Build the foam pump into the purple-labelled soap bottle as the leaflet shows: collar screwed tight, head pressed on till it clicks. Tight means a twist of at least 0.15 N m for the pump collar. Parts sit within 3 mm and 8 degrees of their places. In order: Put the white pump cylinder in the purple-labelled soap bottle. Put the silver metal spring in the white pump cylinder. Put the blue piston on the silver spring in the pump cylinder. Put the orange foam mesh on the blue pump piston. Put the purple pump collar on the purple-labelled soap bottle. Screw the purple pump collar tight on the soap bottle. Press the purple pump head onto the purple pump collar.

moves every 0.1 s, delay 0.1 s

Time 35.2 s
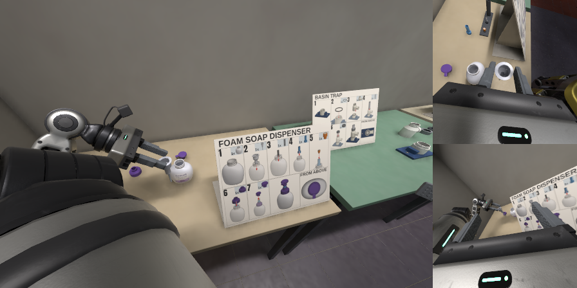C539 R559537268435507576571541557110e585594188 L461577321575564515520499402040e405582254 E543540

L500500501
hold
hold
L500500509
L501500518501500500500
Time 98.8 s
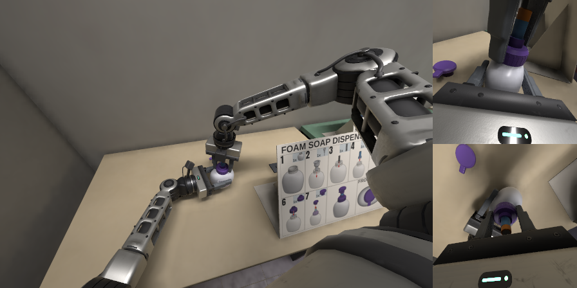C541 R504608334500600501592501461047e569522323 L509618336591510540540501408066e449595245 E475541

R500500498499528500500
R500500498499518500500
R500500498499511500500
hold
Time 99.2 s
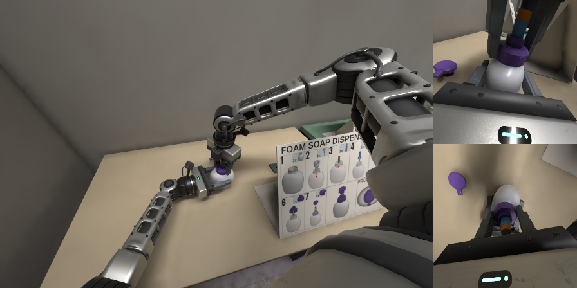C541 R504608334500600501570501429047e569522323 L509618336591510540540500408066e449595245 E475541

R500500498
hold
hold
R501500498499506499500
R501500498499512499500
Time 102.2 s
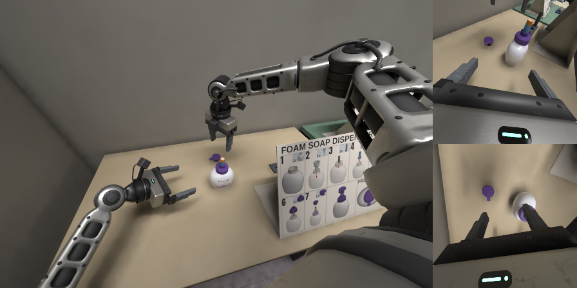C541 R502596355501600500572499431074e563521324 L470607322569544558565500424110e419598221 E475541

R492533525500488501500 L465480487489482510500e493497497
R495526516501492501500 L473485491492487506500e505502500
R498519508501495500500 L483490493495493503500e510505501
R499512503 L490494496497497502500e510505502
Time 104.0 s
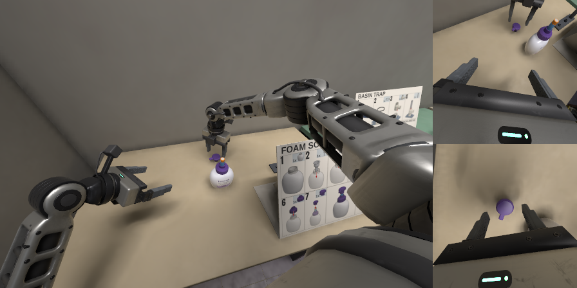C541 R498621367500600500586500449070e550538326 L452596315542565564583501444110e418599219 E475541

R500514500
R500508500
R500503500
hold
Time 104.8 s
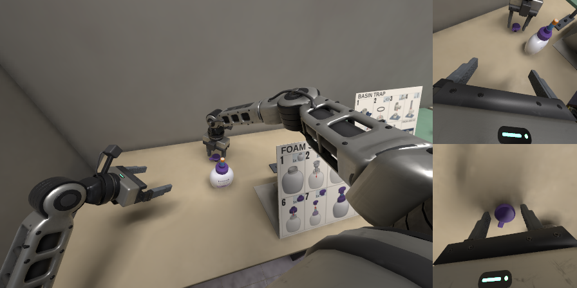C541 R498628367500600500586500449050e548541326 L452596315542565564583501444110e418599219 E475541

hold
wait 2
R500490500500499500500
R500478499500496500500
R502464495500486500500e514475501
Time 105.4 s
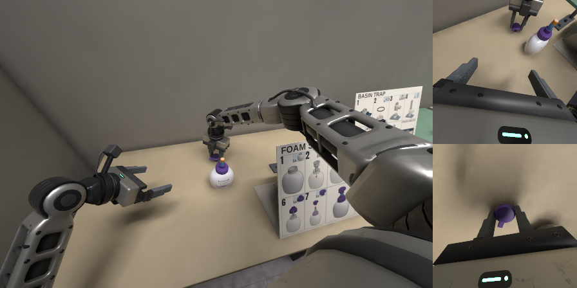C541 R498626367500600500586500449041e549540326 L452596315542565564583501444110e418599219 E475541

R505455488500474500500e521469500 Le500500500
R507449481500464500500 L500499500500499500500
R509449474500458500500
R508451468500456500500
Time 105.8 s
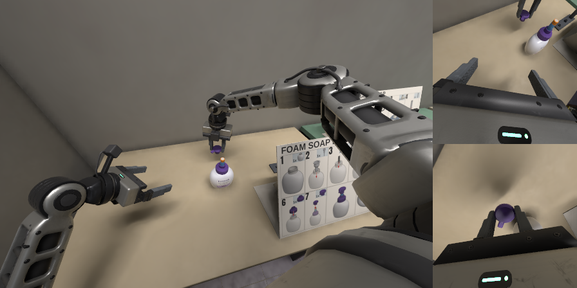C541 R499608362499600501598501482041e557529326 L452596315542565564583501445110e419599219 E475541

R507454464500456500500
R504463460500456499500
R503474459499458498500
R502488464499467498500e510491495
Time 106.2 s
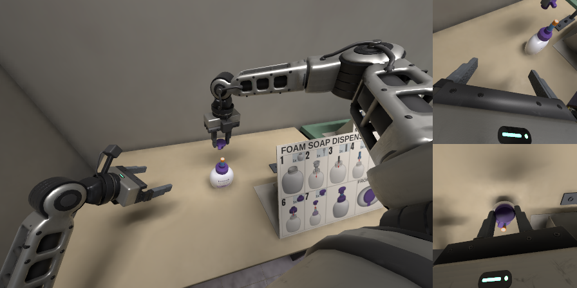C541 R503589347499600502589500545041e570519322 L452596315542565564583501445110e419599219 E475541

R502499472498479499500
R501504482498489500500
R500504491499496500500
R500502496500499500500
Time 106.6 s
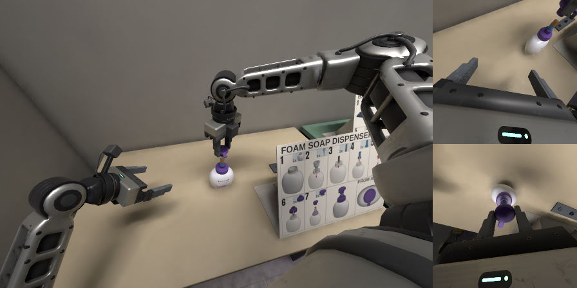C541 R504586335500600500568500573041e573517321 L452596315541565564584501445110e419599219 E475541

R500501498
hold
hold
hold
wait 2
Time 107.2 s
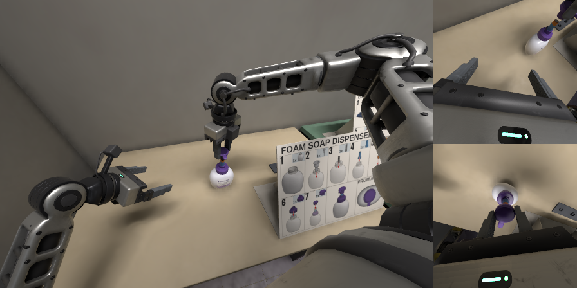C541 R504587334500600500567500574041e573518321 L452596315541565564584501445110e419599219 E475541

R501505501500501500490
R501509501
R501510501
R500508500
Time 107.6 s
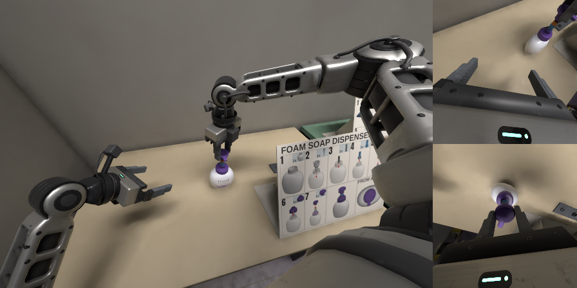C541 R504589334500600500568500573040e573518321 L452596315541565564584501445110e419599219 E475541

R500508500
R500509500
R500509500
R500510500
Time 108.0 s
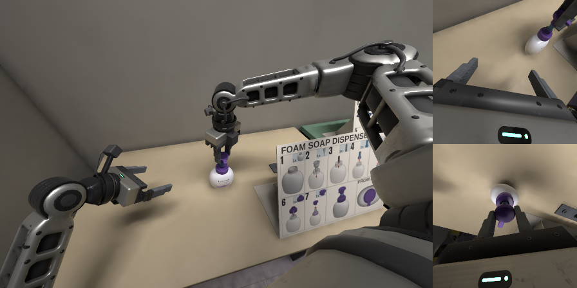C541 R504593334500600500568500573040e573520321 L452596315541565564584501445110e419599219 E475541

R500511500
R501511499
R502510499
hold
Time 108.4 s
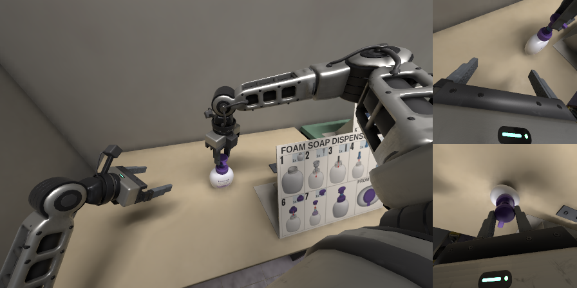C541 R503595334500600500568500573040e572521322 L452596315541565564584501445110e419599219 E475541

R501507500
hold
hold
R501504500500500500524
R501501500
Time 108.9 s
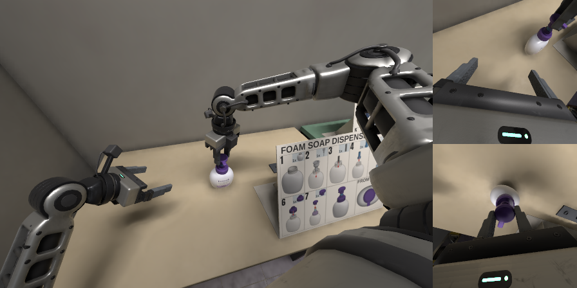C541 R503595334500600500568500573042e572521322 L452596315541565564584501445110e419599220 E475541

R500498500
R499496499
R499490500
R500481500
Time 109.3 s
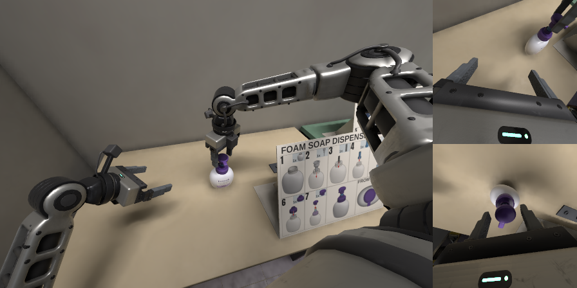C541 R504595334500600500568500573064e572521321 L452596315541565564584501445110e419599219 E475541

R502471498504503502500
R504464495508508506500e519485489
R506459489512512510500e529484483
R508457483515515512500e532487480
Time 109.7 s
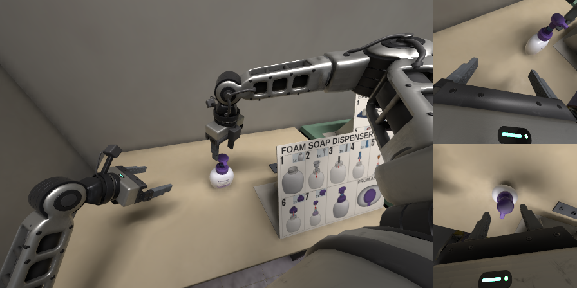C541 R504584333496600507572498570064e577517319 L452596315541565564584501445110e419599219 E475541

R510464480512514510500e528491481
R511473481508512507500
R509482485504508503500
R506488490502505502500
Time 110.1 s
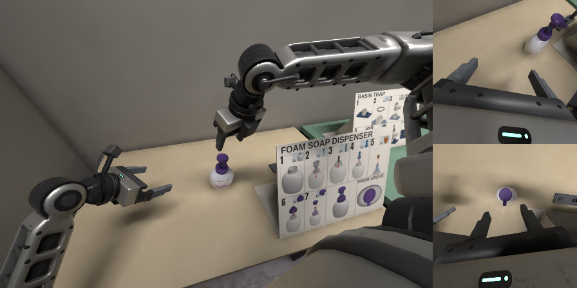C541 R509568325484595526585499553064e589512311 L452596315542565564583501445110e419599219 E475541

R504493495
R502496498
R501498499
hold
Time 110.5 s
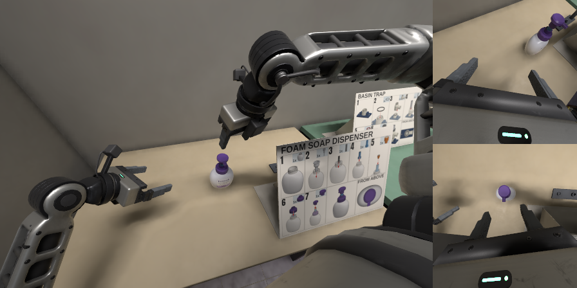C541 R510564322484594529587500550064e592512309 L452596315541565564584501445110e419599219 E475541

hold
hold
hold
hold
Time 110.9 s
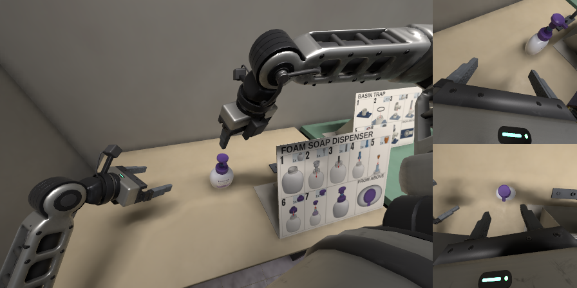C541 R511564322484594529587500550064e592512309 L452596315541565564584501445110e419599219 E475541

hold
hold
hold
hold
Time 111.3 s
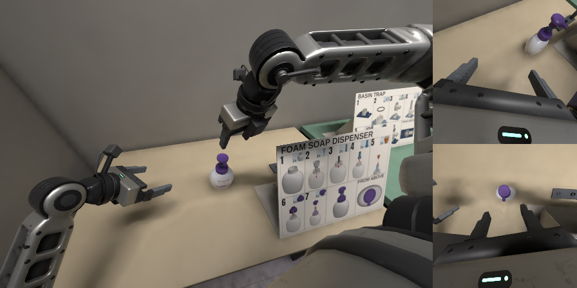C541 R511564322484594529587500550064e592512309 L452596315541565564584501445110e419599219 E475541

done
